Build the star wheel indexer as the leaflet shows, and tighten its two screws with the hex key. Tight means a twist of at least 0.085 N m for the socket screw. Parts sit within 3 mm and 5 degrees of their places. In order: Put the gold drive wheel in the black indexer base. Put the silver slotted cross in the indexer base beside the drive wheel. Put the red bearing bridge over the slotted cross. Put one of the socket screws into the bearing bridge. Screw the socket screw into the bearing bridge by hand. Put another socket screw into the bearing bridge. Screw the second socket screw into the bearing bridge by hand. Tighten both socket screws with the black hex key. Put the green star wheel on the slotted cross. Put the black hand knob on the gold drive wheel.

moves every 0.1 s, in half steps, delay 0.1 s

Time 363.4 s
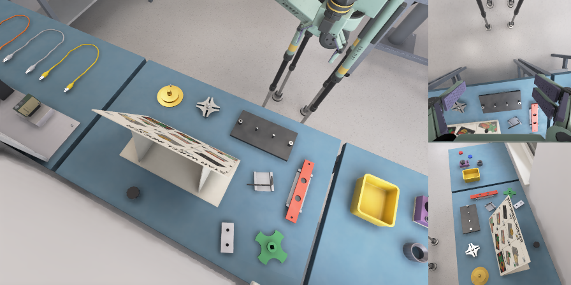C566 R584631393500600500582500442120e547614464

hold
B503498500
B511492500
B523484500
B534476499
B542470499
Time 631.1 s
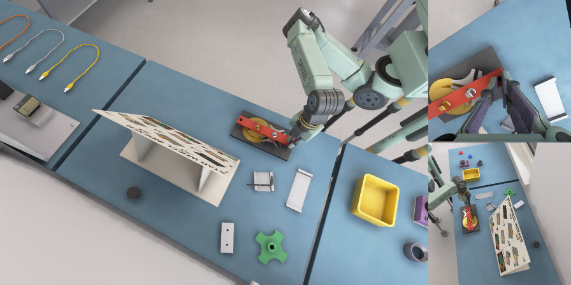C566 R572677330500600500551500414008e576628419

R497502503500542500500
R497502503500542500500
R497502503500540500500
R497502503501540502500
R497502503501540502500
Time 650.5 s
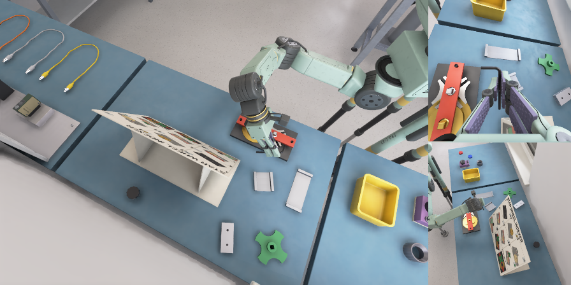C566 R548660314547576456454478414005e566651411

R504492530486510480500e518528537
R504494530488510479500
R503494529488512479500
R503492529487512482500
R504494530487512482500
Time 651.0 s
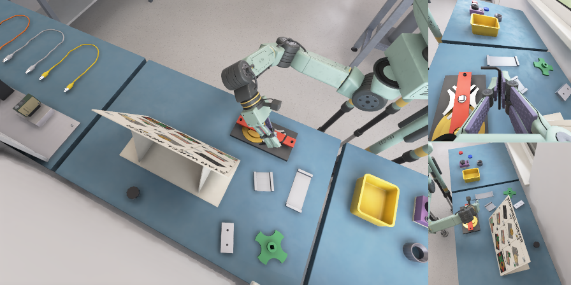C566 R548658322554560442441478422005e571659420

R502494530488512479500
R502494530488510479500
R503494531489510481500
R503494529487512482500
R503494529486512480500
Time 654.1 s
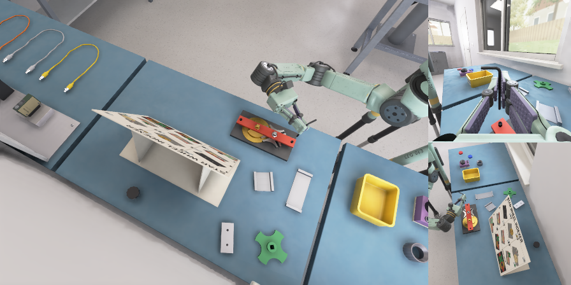C566 R572654333546500411411499454005e618692422

hold
hold
hold
R500504500
R502508499
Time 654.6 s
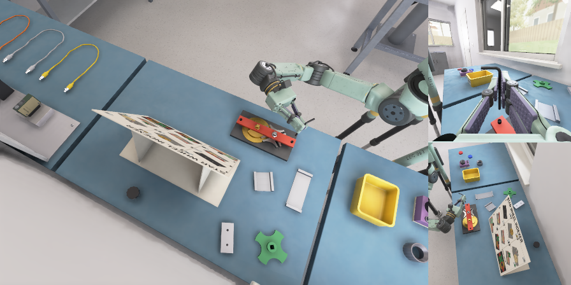C566 R572655333546500411411499454005e618692422

R500514497
R500518497
R500522497
R500524497
R502522496
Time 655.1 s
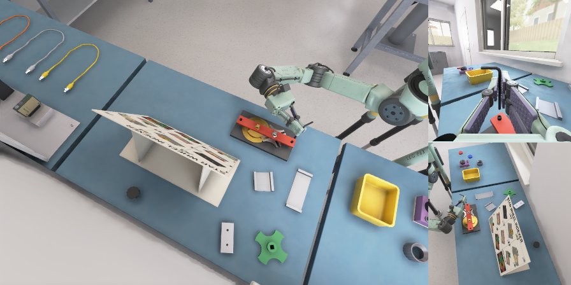C566 R572659333546500411411499454005e619695421

R503518497
R502516499
R500512497
hold
R500502500
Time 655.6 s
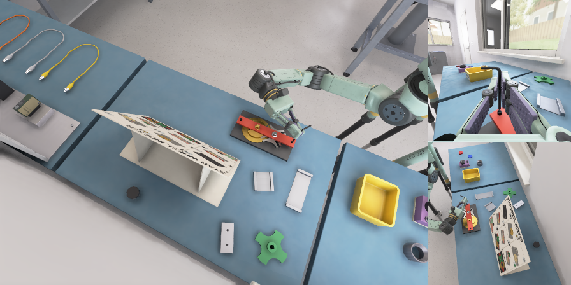C566 R572663332546500411411499454005e620697421

hold
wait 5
R500502500
hold
R498502501
R498502501
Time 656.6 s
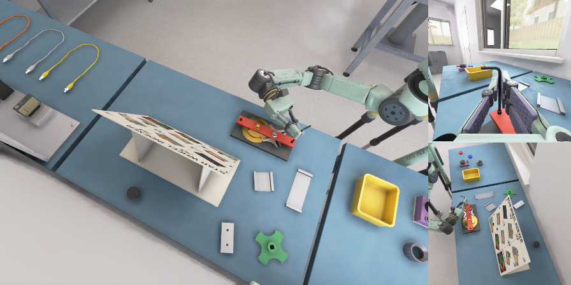C566 R572664332546500411411499454005e620698421

R500502500
R500502500
R501502502
R500502500
R500502500
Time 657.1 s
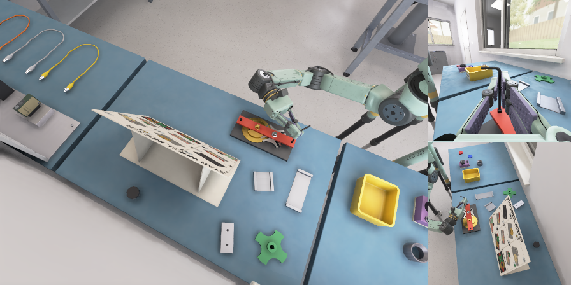C566 R572664332546500411411499454005e621698421

hold
R500502500
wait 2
R500502500
hold
R500502500
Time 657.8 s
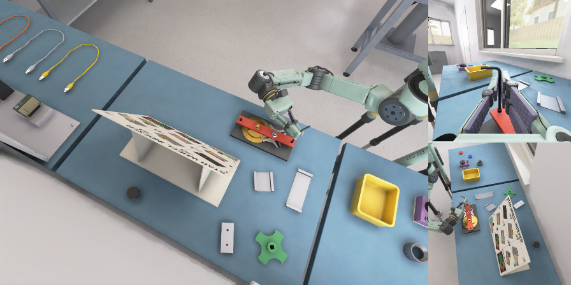C566 R572665332546500411411499454005e621698421

R500502500
hold
R500504500
hold
R500502500
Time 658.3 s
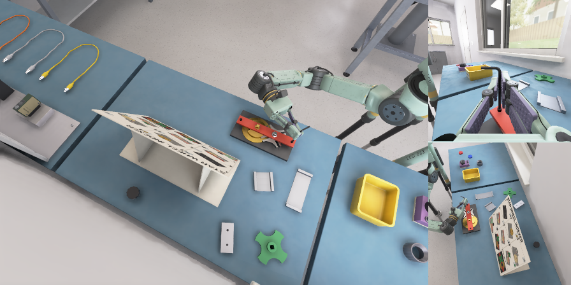C566 R572665332546500411411499454005e621699421

hold
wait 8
R500502500500502500500
R500502500500504500500
R500502500500506500500
R500502500500508500500
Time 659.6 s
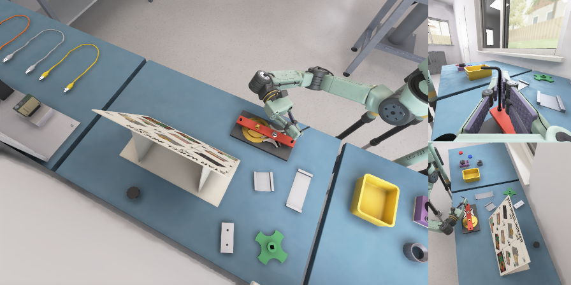C566 R572665332544500410410499456005e622699421

R500502500500508500500
R500502500502506499500
R500502500502506499500
R500502500500506500500
R500502500501506502500
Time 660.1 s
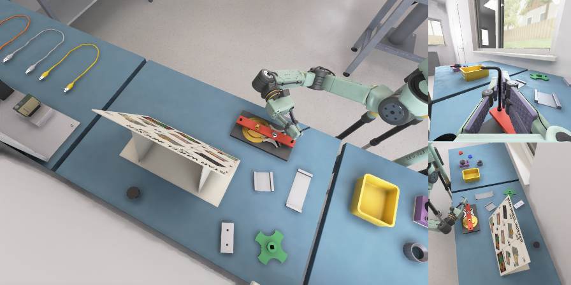C566 R572665332538500407407500462005e625701422

R500502500501506502500
R500502500500508500500
R500502500500508500500
R500502500500506500500e513498510
R500502500500506500500
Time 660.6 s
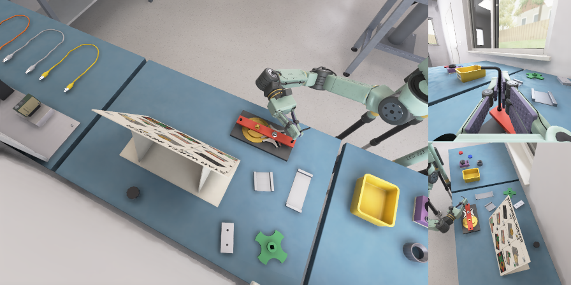C566 R572665332532500405405499468005e629702424

R500502500500506500500
R500502500502506499500
R500502500502506499500
R500502500501508502500
R503502500501508502500
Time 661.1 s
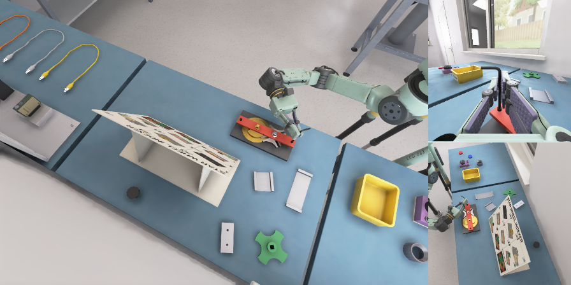C566 R572665332527500404404500473005e632703425

R501502502500506500500
R500502500500506500500
R500502500502506499500
R501502502502506499500
R500502500500506500500
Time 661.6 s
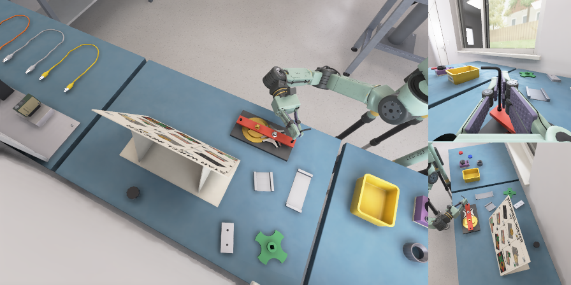C566 R572665332520500402402500480005e635704426

R500502500500506500500
hold
hold
hold
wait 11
R500502500500502500500
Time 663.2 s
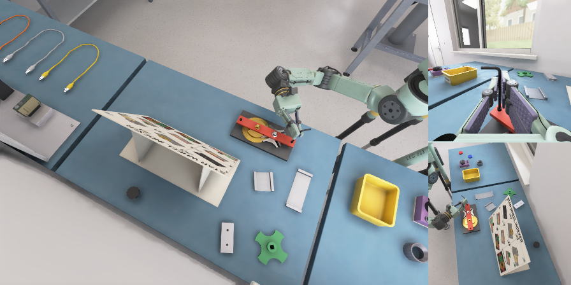C566 R572665332517500402402499483005e637704426

R500502500500504500500
R500502500501506502500
R500502500503506500500
R500502500502504499500
R500502500500504500500
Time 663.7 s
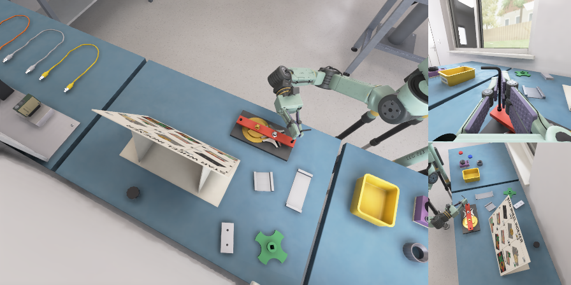C566 R573665332513500401401500487005e639705427

R500502500500504500500
R500502500500506500500
hold
R500502500500504500500
R500502500502504499500
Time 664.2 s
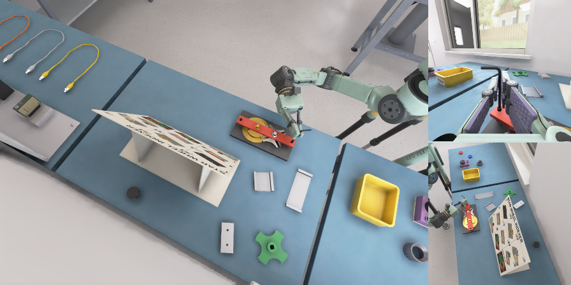C566 R573665333509499400400499491005e641706427

R502502499502506499500
R503502500501506502500
hold
R500502500500504500500
R500502500502504499500
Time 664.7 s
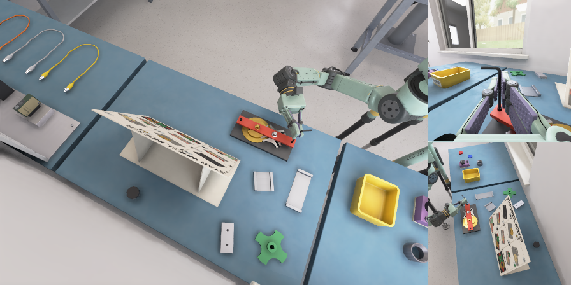C566 R573665332504500400400499496005e644707428

R500502500502504499500
R500502500500504500500
R500502500500504500500
R500502500500504500500
R500502500502506499500
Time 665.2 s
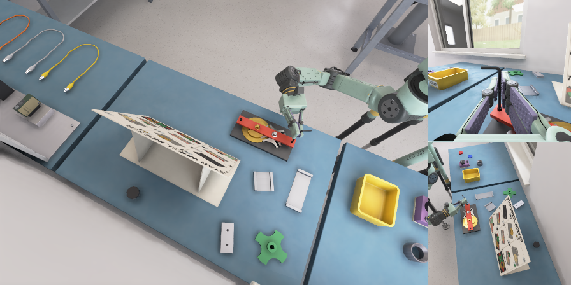C566 R573665333500500400400499500005e646707428

R500502500502506499500
R500502500500504500500
R501502502500504500500
R500502500500504500500
R500502500502504499500
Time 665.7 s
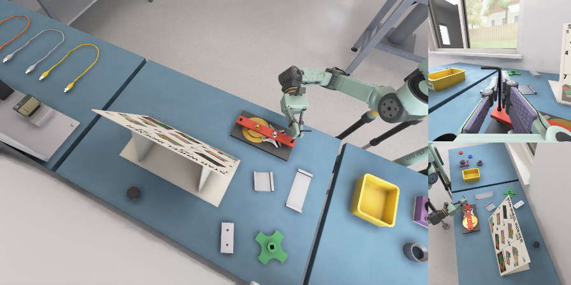C566 R573665333495499400400500505005e648708428

R500502500502504499500
R503502500501504502500
hold
R500502500
hold
